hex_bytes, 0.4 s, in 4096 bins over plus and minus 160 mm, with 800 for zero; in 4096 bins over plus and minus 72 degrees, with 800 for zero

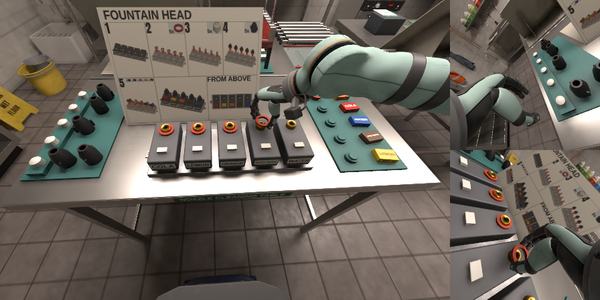R 103 315 333, 0 100 0, -64 0 77, 35, tips 13 14 105, 18 61 106, 3 61 105. L -499 262 209, 0 100 0, 32 0 -95, 42, tips 12 -12 104, 18 -67 105, 4 -67 105. Base. Head -3 37. Camera 404, 1 81 59, 100 -2 0

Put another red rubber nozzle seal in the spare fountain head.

81581382F8008008009E380080080080081980280080080080080080080080080079A800800800800800800800800800800800800800800
